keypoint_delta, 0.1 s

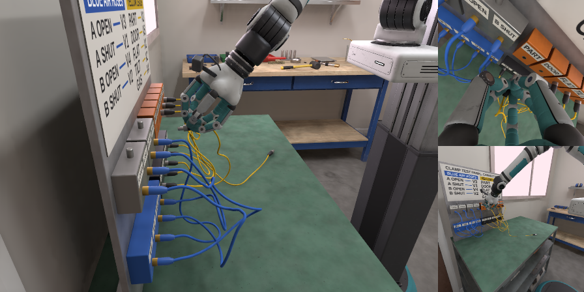R -60 237 589, -63 77 -8, 11 19 97, 6, tips 0 -11 140, 7 -3 139, 4 7 138, -5 13 141, -11 -10 141. Base. Camera 520, 0 45 90, 100 -1 0

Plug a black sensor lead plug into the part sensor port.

R475503498500500506499498494t500512492i483506487m490485487r511478482l520514483 B500500500
